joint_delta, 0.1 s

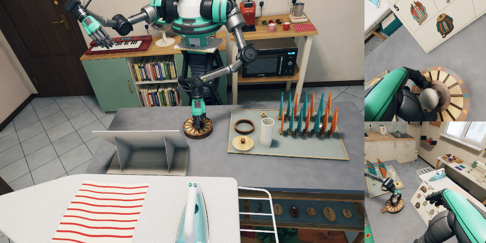R joints 81 26 -21 54 81 -113 -18, 533 -213 1339, -34 26 -90, 59 81 1, 96, tips 15 -12 123, 21 106 124, 4 106 125, -13 107 122, -28 104 102. L joints 29 35 -47 92 31 -82 63, 450 182 873, -34 -16 -93, -85 -37 37, 57, tips 15 -11 125, 23 -82 125, 7 -83 125, -10 -40 66, -22 -39 60. Torso joints 406. Base. Camera 1414 710 1764, -65 -42 -63, -45 88 -13

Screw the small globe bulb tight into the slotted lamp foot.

Rt500500500i500500500m500500500r500500500 L472449547495430400758499t500500500i500500500m500500500r500500500l500500500 B500500500
